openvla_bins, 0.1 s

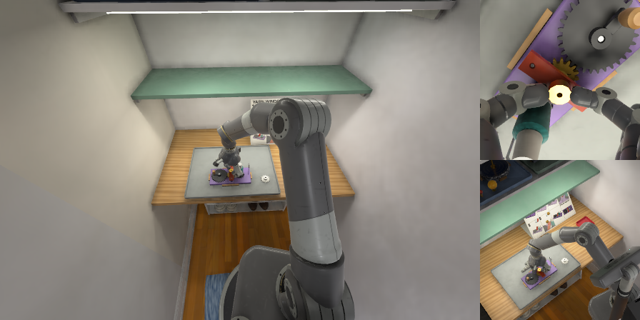R -50 63 906, 0 65 76, -64 -58 50, 21, tips 0 -24 158, 30 109 170, 0 21 159, -30 104 173. Base. Camera 787, 0 -66 -75

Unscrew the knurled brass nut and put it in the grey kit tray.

128 128 128 128 138 139 44 128 127 128 128 128 128 128 129 128 128 128 128 128 128 128
